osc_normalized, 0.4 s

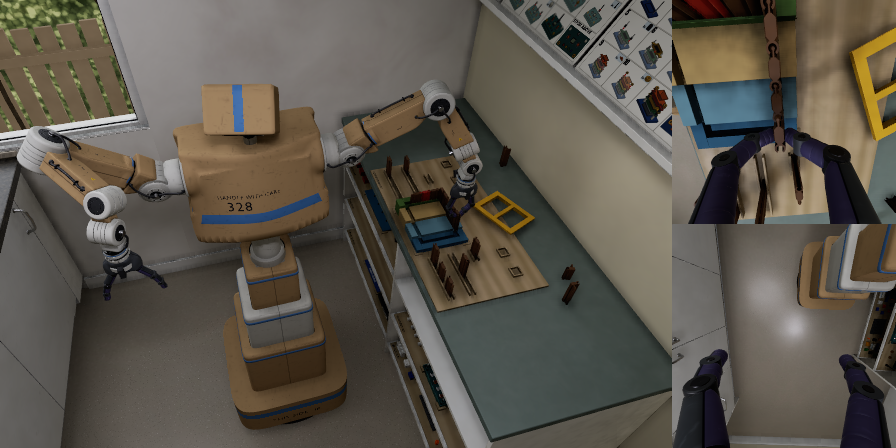R 255 -380 269, 0 0 -100, 0 100 0, 126, tips 0 -74 146, 0 74 147. L 85 679 109, -1 3 -100, 4 100 3, 6, tips 0 6 145, 0 -16 146. Base. Camera 1193 -68 1390, -67 18 -72, 27 96 -1

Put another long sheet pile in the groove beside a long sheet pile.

[0.000, 0.000, 0.000, 0.000, 0.000, 0.000, -1.00, 0.000, 0.000, 0.000, 0.000, 0.000, 0.000, 0.003, 0.002, -0.032, 0.000, 0.000, 0.000, 1.00, 0.000, 0.000, 0.000, 0.000, 0.000, 0.000, 0.000, 0.000, 0.000]
